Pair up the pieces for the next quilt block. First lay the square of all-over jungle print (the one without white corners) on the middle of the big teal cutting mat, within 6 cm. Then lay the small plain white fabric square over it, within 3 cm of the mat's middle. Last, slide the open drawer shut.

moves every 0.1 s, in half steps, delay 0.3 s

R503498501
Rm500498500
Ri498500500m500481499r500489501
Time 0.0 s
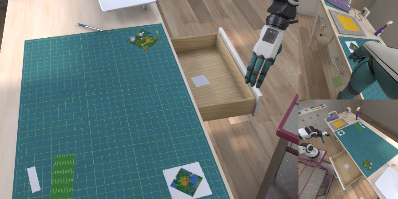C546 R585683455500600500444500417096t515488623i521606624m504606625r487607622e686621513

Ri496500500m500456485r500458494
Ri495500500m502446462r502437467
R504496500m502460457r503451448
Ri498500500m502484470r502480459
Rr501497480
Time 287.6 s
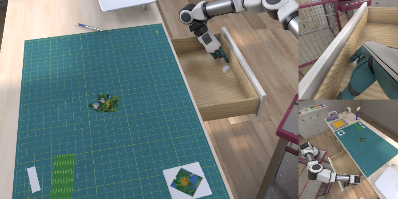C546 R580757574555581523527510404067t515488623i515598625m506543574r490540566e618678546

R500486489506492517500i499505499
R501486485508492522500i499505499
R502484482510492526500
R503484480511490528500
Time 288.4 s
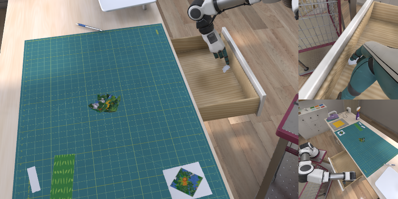C546 R579754570533588535531525408071t515488623i515605624m506543574r490540566e631665546

R508492476508486527500
R509494478508484527500
R509494479508484527500
R511498483508484527500
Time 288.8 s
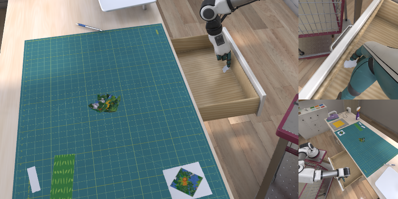C546 R579752564511589544534539414071t515488623i515605624m506543574r490540566e643655544

R508500486507484523500
R507500489507486519500
R505500492506490515500
R506502498504494509500
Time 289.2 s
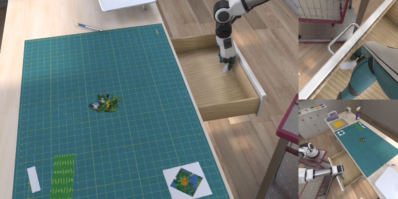C546 R579752560489586550535551421071t515488623i515605624m506543574r490540566e656650543

R504506500502496506500i500501500
R503508503
R504510505
R502510510
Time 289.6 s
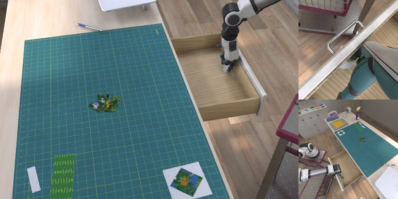C546 R579752559476582552535558426071t515488623i515605624m506543574r490540566e662649542

R499510515
R498512518
R496510518
R493510522i502497501
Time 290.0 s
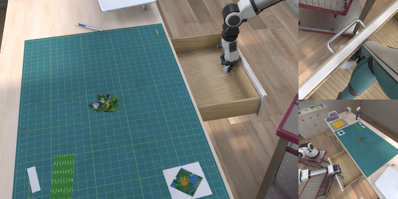C546 R579753559475582552535557426071t515488623i515605624m506543574r490540566e662650542

R491510522
R494510519i502493503
R496510518i502495502
R497510516
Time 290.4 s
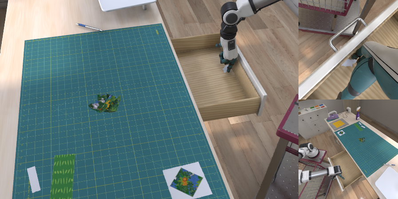C546 R578753561476583550536555425074t515488623i514611621m506543574r490540566e661652543

hold
Ri502497502
hold
Ri503496502
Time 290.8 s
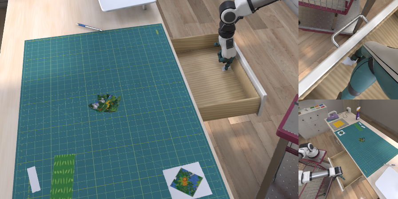C546 R577753564475583550536555425071t515488623i515606623m506543574r490540566e660653544

hold
R502506506
R503498503507500502500
R503494503503500501500i502495502
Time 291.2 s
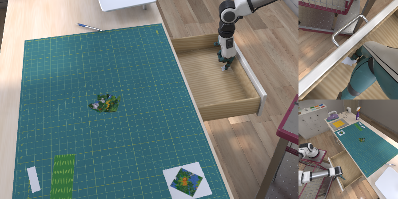C546 R577753564475583549536555425072t515488623i515607623m506543574r490540566e660653544

R501494504497500499500
R498496505490500495500i498502499
R493498505482500492500i498504499
R492500507477500489500
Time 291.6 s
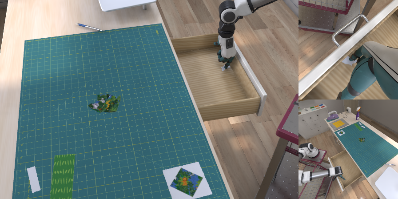C546 R577753564475583550536556425070t515488623i517602625m506543574r490540566e660653544

R488504507474500488500
R484508504474500486500
R484512504474500486500
R488514502474500486500
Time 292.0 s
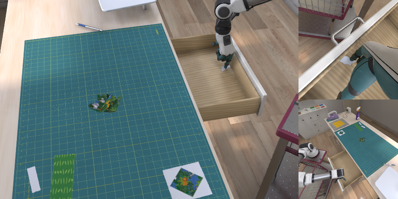C546 R575753565480590539539544419071t515488623i515604624m506543574r490540566e657658546

R491516504474500488500
R495514504479500491500
R500512504486500492500
R501510502492500495500
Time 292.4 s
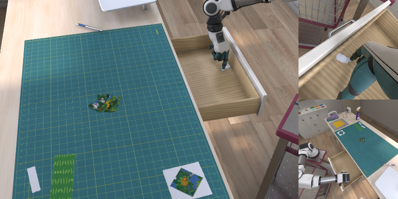C546 R572756565490597520542523412071t515488623i515605624m506543574r490540566e648668550

R501510502
R503508501
R502510499
R502512499503500501500
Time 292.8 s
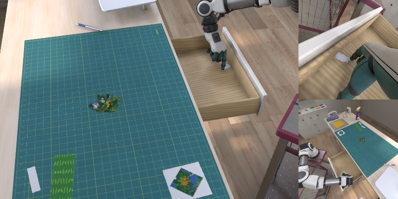C546 R571760565496600508543509410071t515488623i515605624m506543574r490540566e642675551

R502516499505500502500
R502518499
R502520499
hold
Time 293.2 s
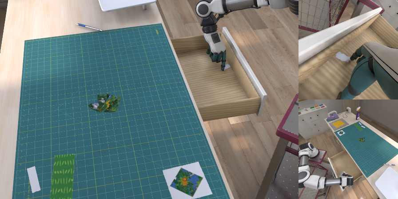C546 R571760565496600507543508410072t515488623i515606623m506543574r490540566e641676551

R502520499
hold
Ri501498500
Ri501497501
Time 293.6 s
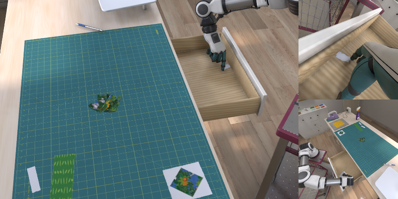C546 R571761565497600506544507410072t515488623i515606623m506543574r490540566e641677551

Ri501496501
Ri501493502
Ri501492503
Ri501489504
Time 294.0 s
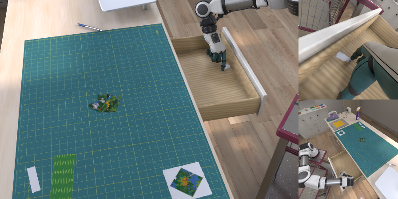C546 R571761565497600506544506410072t515488623i515607622m506543574r490540566e640677551

Ri501487504
Ri501486504
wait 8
Ri502487503
hold
hold
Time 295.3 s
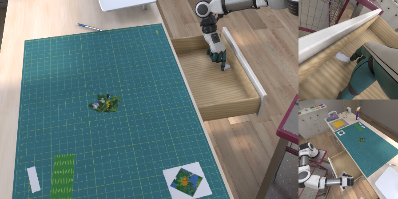C546 R571761565497600505544506410071t515488623i515604624m506543574r490540566e640677551

hold
hold
hold
hold
hold
hold
hold
Ri501487503
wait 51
R501510504
R501502504508500504500
R501496504506500504500
R503490503503500503500
R505488502
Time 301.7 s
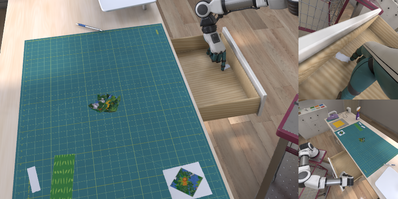C546 R571760565497600506543506410071t515488623i515604624m506543574r490540566e640677551

R507488506503500501500i499501500
R511490513i499511498
R514492520i499512497
R515496522i499509498
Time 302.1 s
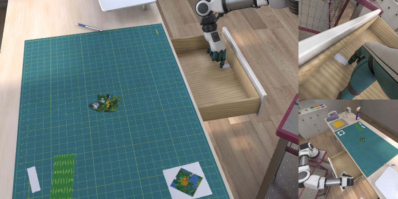C546 R571759565497600506543507410065t515488623i516592627m506543574r490540566e641676551

R514502520i500504499
R511508513
R507510508e494504500
R503508503
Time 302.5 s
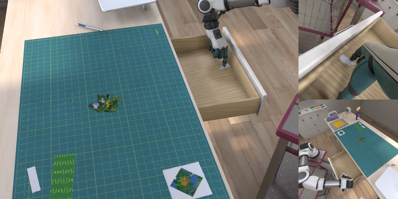C546 R574758569496600507543507410071t515488623i515605624m506543574r490540566e642676551

R502506499
R502504495
R501504487
R499502479
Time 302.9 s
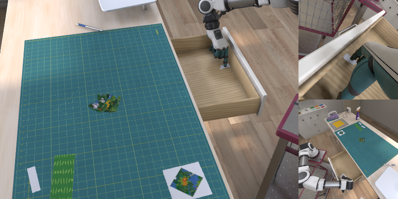C546 R575760571497600506543507410072t515488623i515606624m506543574r490540566e642677552

R497502474
R496502467
R496504461
R496504461
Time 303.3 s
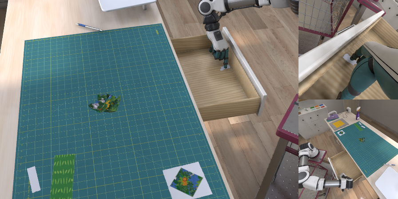C546 R575760568497600506544507410072t515488623i516606624m506543574r490540566e643676552

R496504461
R496504461i499499500
R497504463
R497504463
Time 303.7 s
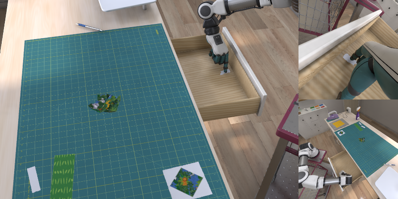C546 R574760560497600506544507410072t515488623i516606624m506543574r490540566e644675551

R497504463
R496504461
R496502461
R495502459
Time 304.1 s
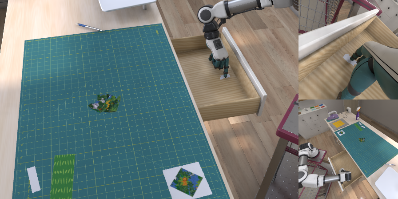C546 R572760553497600506544506410071t515488623i515605624m506543574r490540566e644673551

R498502460e497488497
R498502460
R496502461
R497502463
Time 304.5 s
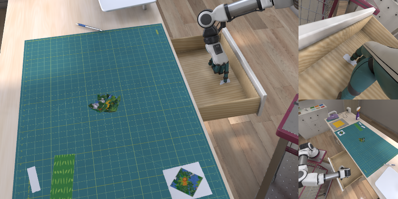C546 R571760544497600506544507410071t515488623i515605624m506543574r490540566e644672551

R497502465
R498502473i500499500
R499502481i501498501
R501496491i501497501
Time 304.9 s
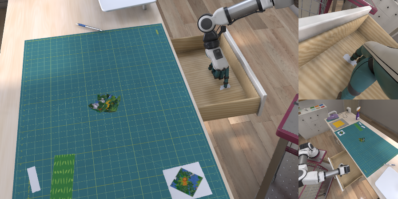C546 R570760537497600506544507410071t515488623i515605624m506543574r490540566e643670550

R503488497503502501500i500496501
R506482500503510501500i500496501
R510478503503520501500i500502500
R513482506503524501500i500504499
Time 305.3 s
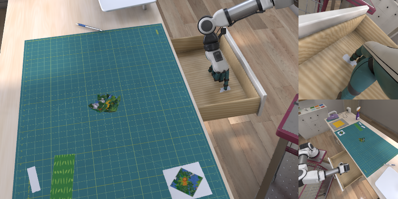C546 R570760533497600506543507410070t515488623i516603624m506543574r490540566e643669550

R512486504501522502500i500504499
R509492501501514502500
hold
R503498501
